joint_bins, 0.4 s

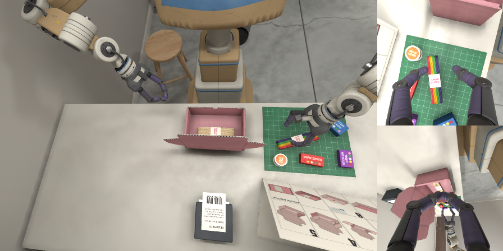R joints 63 59 -64 128 -66 -7 -7, 342 -187 970, 19 52 -83, -94 35 1, 0, tips 0 -4 146, 0 7 147. L joints 83 46 -101 89 -56 6 147, 432 260 878, 8 -33 -94, -97 -24 0, 50, tips 0 34 146, 0 -33 147. Torso joints 552. Base. Camera 659 20 1573, -33 -16 -93, -8 99 -15

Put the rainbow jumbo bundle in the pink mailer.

128 128 128 128 128 128 128 0 128 128 128 128 128 128 123 138 127 108 131 138 111 102 128 128 128 128 128 128 128 128 128 128
